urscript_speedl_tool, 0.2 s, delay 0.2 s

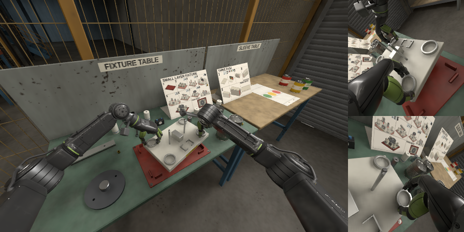R 145 476 495, 1 100 1, 28 -1 96, 45, tips 15 19 125, 25 78 126, 6 80 125, -10 43 56, -22 42 51. L -112 477 424, 0 100 0, -96 0 -26, 45, tips 15 -16 124, 23 -75 125, 5 -77 126, -10 -43 56, -22 -42 51. Base. Camera 581, 0 60 80, 100 0 0

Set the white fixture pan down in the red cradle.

speedl(in_tool([0.043, -0.062, 0.041, 0.01, 0.03, 0.37]), a=5) # right
rq_move(176) # right
set_thumb([0.000, 0.000, 0.000]) # right
set_index([0.000, 0.000, 0.000]) # right
set_middle([0.000, 0.000, 0.000]) # right
set_ring([0.000, 0.000, 0.000]) # right
set_little([0.000, 0.000, 0.000]) # right
speedl(in_tool([-0.062, 0.066, 0.042, 0.00, -0.01, 0.35]), a=5) # left
rq_move(176) # left
set_thumb([0.000, 0.000, 0.000]) # left
set_index([0.000, 0.000, 0.000]) # left
set_middle([0.000, 0.000, 0.000]) # left
set_ring([0.000, 0.000, 0.000]) # left
set_little([0.000, 0.000, 0.000]) # left
set_base([0.000, 0.000, 0.00])
